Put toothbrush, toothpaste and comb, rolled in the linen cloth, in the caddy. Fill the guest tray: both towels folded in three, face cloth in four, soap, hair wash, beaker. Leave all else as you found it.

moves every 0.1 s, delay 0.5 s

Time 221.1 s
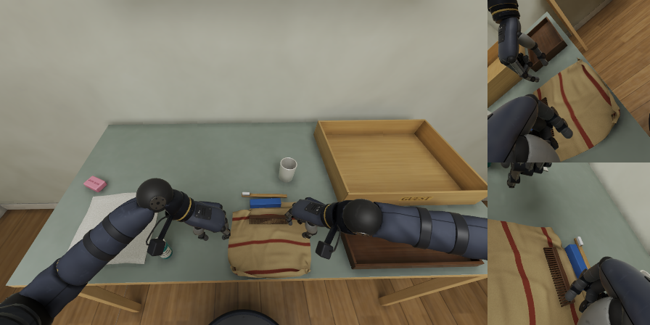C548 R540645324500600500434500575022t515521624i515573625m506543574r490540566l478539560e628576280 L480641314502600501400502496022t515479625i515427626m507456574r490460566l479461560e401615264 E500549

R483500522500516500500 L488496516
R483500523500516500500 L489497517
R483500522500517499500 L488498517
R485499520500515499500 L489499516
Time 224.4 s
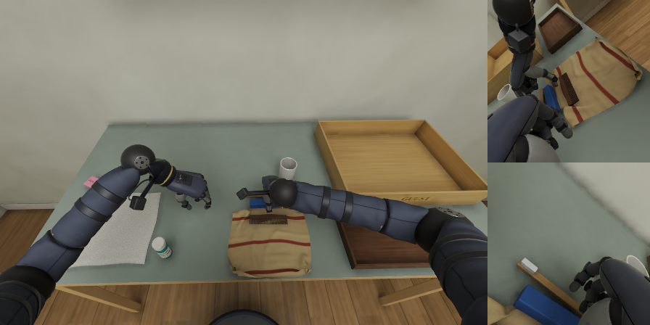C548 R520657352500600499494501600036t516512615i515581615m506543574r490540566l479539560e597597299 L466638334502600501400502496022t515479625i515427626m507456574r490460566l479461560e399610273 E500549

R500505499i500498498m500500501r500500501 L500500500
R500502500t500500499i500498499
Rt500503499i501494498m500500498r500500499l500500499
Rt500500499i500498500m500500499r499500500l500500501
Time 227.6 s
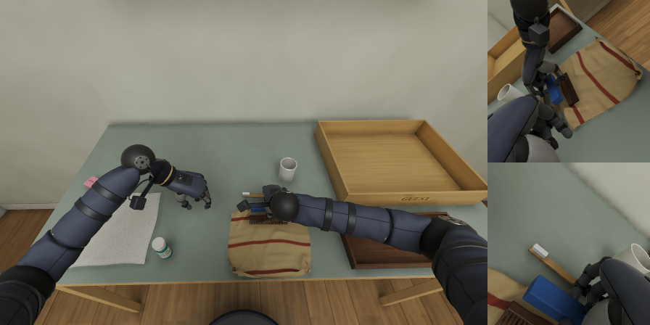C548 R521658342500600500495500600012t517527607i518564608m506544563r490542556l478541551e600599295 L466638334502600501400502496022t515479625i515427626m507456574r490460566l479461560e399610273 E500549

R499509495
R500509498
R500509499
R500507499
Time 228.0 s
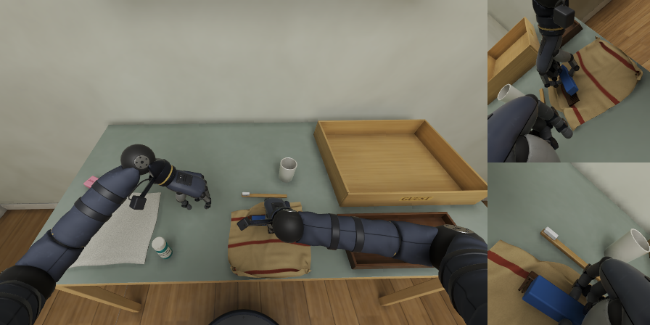C548 R522660331500600500497500600012t517527607i518564608m506545563r490543556l478542551e602601291 L466637334502600501400502496022t515479625i515427626m507456574r490460566l479461560e399610273 E500549

R500504499
R500502500
hold
hold
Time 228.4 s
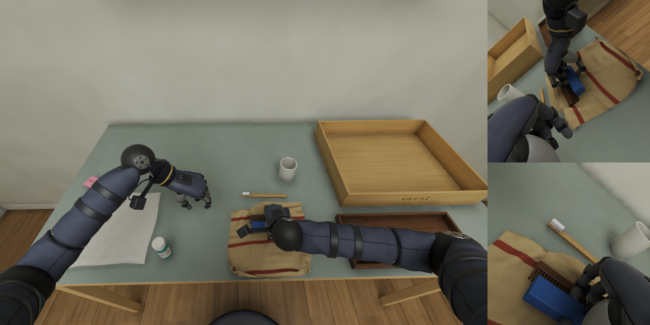C548 R522664330500600500497500600012t517527607i518564608m506545563r490543556l478542551e602603289 L466638334502600501400502496022t515479625i515427626m507456574r490460566l479461560e399610273 E500549

hold
Rt500504498i501496499
Rt500499500i500499500
Rt500498500i500501500
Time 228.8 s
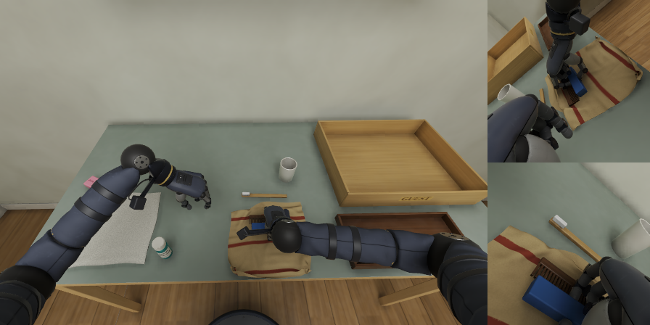C548 R522665330500600500497500600012t517527607i518564608m506545563r490543556l478542551e601604289 L466637334502600501400502496022t515479625i515427626m507456574r490460566l479461560e399610273 E500549

Rt500497500i500503499
Rt499496500i499504500
Rt499494500i499508500m500499503r500499502l500499501
Rt499497499i499506500m500500506r500496504l501497503
Rt500499499m500500506r500499505l501498505
Rm500500506r500499503
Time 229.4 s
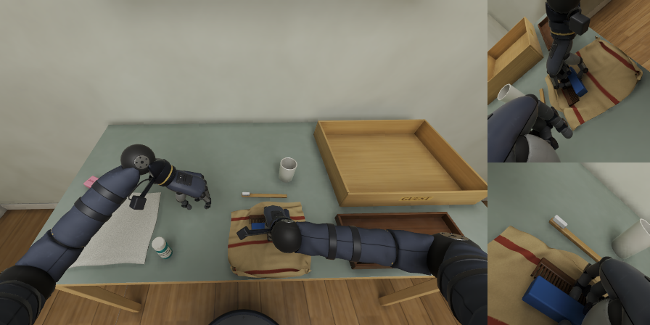C548 R522665330500600500497500600015t517525607i518565608m506545563r490543556l478542551e601604289 L466637334502600501400502496022t515479625i515427626m507456574r490460566l479461560e399610273 E500549

Rm500499505r500501504l500500502
Rm500499504r500501503l500500502
Rr500501503
Rr500500502
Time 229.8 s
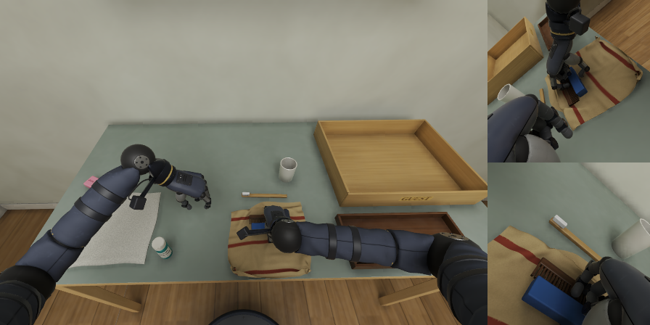C548 R522665330500600500497500600023t516521607i517572608m506544567r490541559l478539553e601604289 L466637334502600501400502496022t515479625i515427626m507456574r490460566l479461560e399610273 E500549

Rl500500502
Rm500500501r500499501
R500499500r500499501
R500496500l501500501
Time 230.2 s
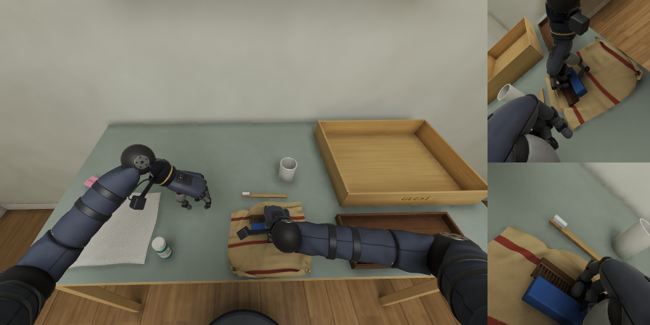C548 R522665330500600500497500600022t516521606i517573608m506543573r490542563l478539557e601604289 L466637334502600501400502496022t515479625i515427626m507456574r490460566l479461560e399610273 E500549

R500493500r500499501
R500490501
R500488502
R500487502
R500488507t500502500i500498500
R500490517499501500500t501504499i501496499m500500498r500500498l500500499e497492511
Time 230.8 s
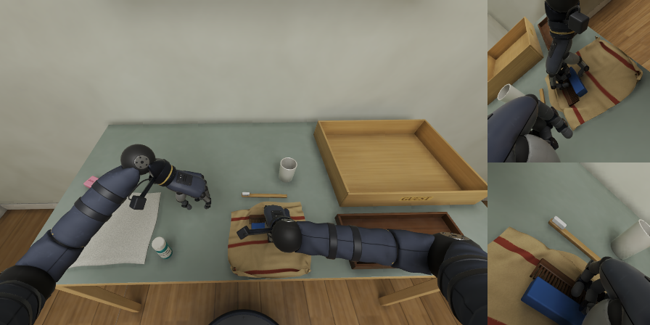C548 R522663330499600500497500600022t516521606i517573608m506543574r490540566l479539559e602603289 L466637334502600501400502496022t515479625i515427626m507456574r490460566l479461560e399610273 E500549

R499493528t500501500i500499500m500501500r500501500l500500501e494491514
R498495535500501500500t500503499i500498499m500500499r500500499l500500499e491492515
R497498538t500501500i500497500m500500501r500500501l500500501
R497502538t500499500i500498500l501500500
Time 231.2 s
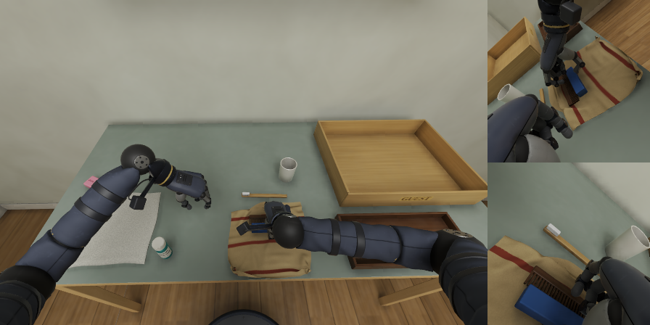C548 R522658332500600500497500600022t516521606i517572608m506543574r490540566l479539560e602602291 L466637334502600501400502496022t515479625i515427626m507456574r490460566l479461560e399610274 E500549

R499507535t500502500i500496500m500500498r500500499l500500499
R499510534501501500500t500501500i500500501m500501500r500500501l501500500
R499513527t500502500i500498500r500500499l500500499
R499513516t501502500i500499500m500500502r500500501l500500501
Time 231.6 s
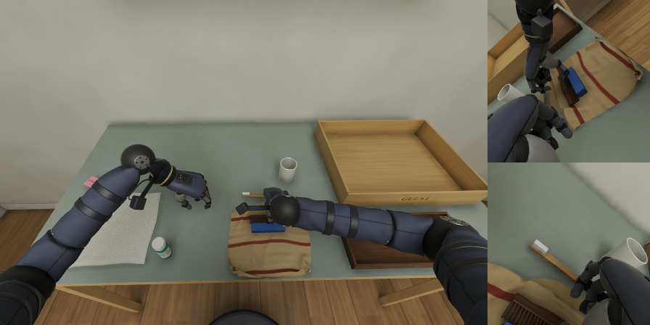C548 R521656345500600499498500600017t517525606i517569607m506543574r490540565l479539559e598598297 L466638334502600501400502496022t515479625i515427626m507456574r490460566l479461560e399610273 E500549

R499511507t500501500i500498499m500500501e495501502
R500509502t501504499i501495498m500500498r500500498l500500499
R501507500t500501500i500499500m500500499r499500500l501500500
R501506499t500503500i500497500m500500499r500500499l500500499
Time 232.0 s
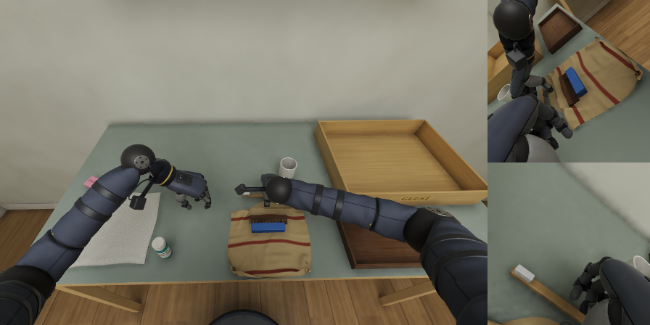C548 R520660360500600500499500600015t517526606i517567608m506544573r490540566l479539559e592599300 L466638334502600501400502496022t515479625i515427626m507456574r490460566l479461560e399610273 E500549

R500504499t500499501i500502501m500500502r500500501l500500501
Rr500500501
hold
hold
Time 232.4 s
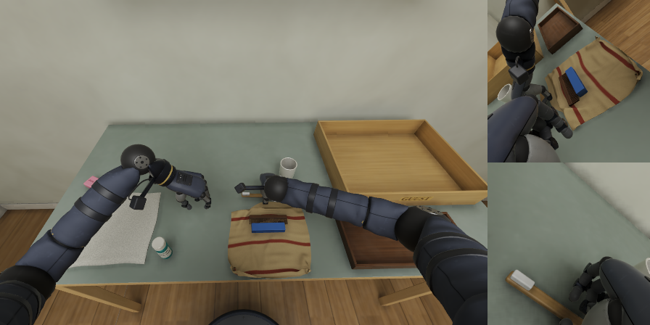C548 R520665362500600500499500600010t517529605i518564606m506544573r490540565l479539559e591599301 L466638334502600501400502496022t515479625i515427626m507456574r490460566l479461560e399610273 E500549

R500502500
R500504501
R500505501
R500505500
hold
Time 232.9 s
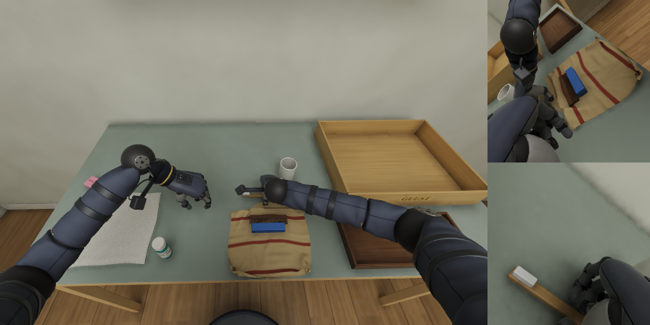C548 R520666361500600500499500600012t517528606i518566607m506544575r490540566l478539560e591600300 L466638334502600501400502496022t515479625i515427626m507456574r490460566l479461560e399610273 E500549

hold
Rt500504500i500497501
Rt500505500i500496500
Ri500496500
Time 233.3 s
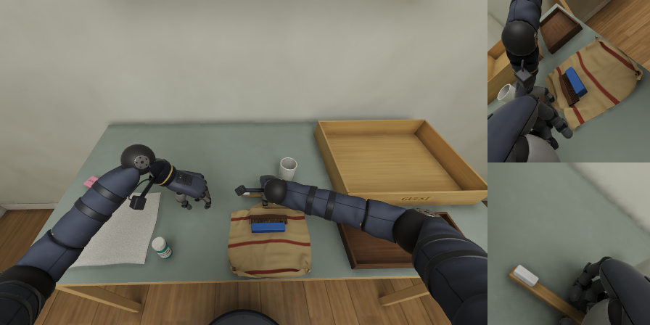C548 R520667362500600500499500600012t517528606i518566607m506544575r490540566l478539560e590600300 L466638334502600501400502496022t515479625i515427626m507456574r490460566l479461560e399610273 E500549

Ri500496500
Ri500496501
Rt500502500i500496501
Rt500498500i500500501
